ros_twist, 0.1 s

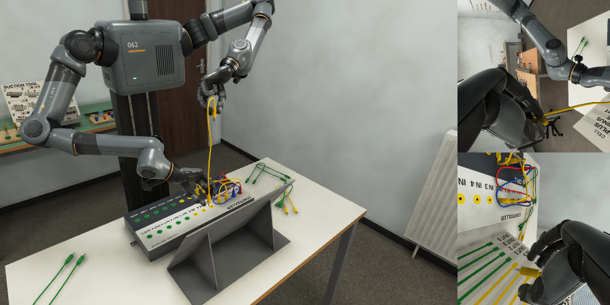R 488 -24 200, 69 29 -66, -41 91 -3, 36, tips 17 21 123, 26 73 124, 6 73 124, -13 40 67. L 467 22 494, 64 -37 -67, 51 86 1, 5, tips 17 -34 124, 24 -55 125, 6 -56 125, -13 -41 59. Base. Camera 1104 -448 763, -68 57 -46, 63 77 2

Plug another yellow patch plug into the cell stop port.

right_twist: {linear: {x: 0.000, y: 0.000, z: 0.000}, angular: {x: 0.00, y: 0.00, z: 0.00}}
right_gripper: {position: 0.028}
right_thumb: {thumb_x: 0.000, thumb_y: 0.019, thumb_z: 0.000}
right_index: {index_x: 0.000, index_y: -0.019, index_z: 0.000}
right_middle: {middle_x: 0.000, middle_y: -0.019, middle_z: 0.000}
right_ring: {ring_x: 0.000, ring_y: 0.000, ring_z: 0.000}
left_twist: {linear: {x: 0.000, y: 0.000, z: 0.000}, angular: {x: 0.00, y: 0.00, z: 0.00}}
left_gripper: {position: 0.000}
left_thumb: {thumb_x: 0.000, thumb_y: 0.000, thumb_z: 0.000}
left_index: {index_x: 0.000, index_y: 0.000, index_z: 0.000}
left_middle: {middle_x: 0.000, middle_y: 0.000, middle_z: 0.000}
left_ring: {ring_x: 0.000, ring_y: 0.000, ring_z: 0.000}
cmd_vel: {linear: {x: 0.000, y: 0.000}, angular: {z: 0.00}}
